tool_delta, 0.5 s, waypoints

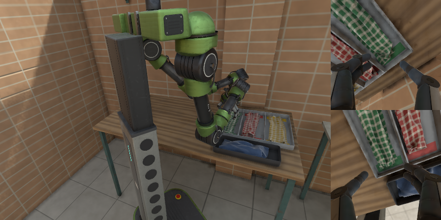R 353 620 1051, 9 99 13, 73 3 -69, 79, tips 0 -49 145, 12 47 147, -12 47 147. L 461 642 1275, 4 100 3, -26 -2 97, 63, tips 0 40 145, 12 -40 147, -12 -40 146. Base. Camera 771, -4 47 88, 100 8 0

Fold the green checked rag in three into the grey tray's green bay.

R500500500500500500501t500500500i500500500m500500500 L492492557495485495472t500485500i500515500m500515500 B500500500
